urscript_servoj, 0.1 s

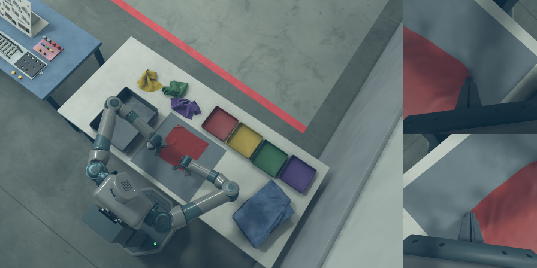R joints 84 33 -106 125 75 -77 -42, 455 -116 813, 0 0 -100, 69 72 0, 1. L joints 90 34 -113 125 76 -71 -40, 457 136 813, 0 0 -100, -72 69 0, 1. Torso joints 688. Base. Camera 52 -410 2976, 30 16 -94, 59 -81 5
servoj([1.4665, 0.5710, -1.8471, 2.1735, 1.3033, -1.3474, -0.7370]) # right
rq_move(253) # right
servoj([1.5648, 0.5950, -1.9729, 2.1845, 1.3244, -1.2428, -0.6997]) # left
rq_move(252) # left
set_torso([0.688])
set_base([0.000, 0.000, 0.0000])

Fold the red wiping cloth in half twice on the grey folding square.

servoj([1.4662, 0.5707, -1.8475, 2.1714, 1.3044, -1.3471, -0.7387]) # right
rq_move(251) # right
servoj([1.5588, 0.5886, -1.9739, 2.1728, 1.3217, -1.2391, -0.7027]) # left
rq_move(250) # left
set_base([0.000, 0.000, -0.0001])
